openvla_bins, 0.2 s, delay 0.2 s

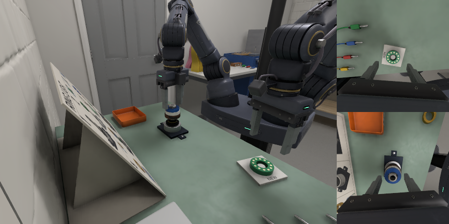R 16 -33 629, 0 91 41, 73 -28 62, 63. L 250 67 433, 1 91 41, -39 -38 84, 79. Base. Camera 1223, 0 -91 -41

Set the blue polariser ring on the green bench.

128 130 129 128 128 128 146 128 128 128 128 128 128 183 128 128 128
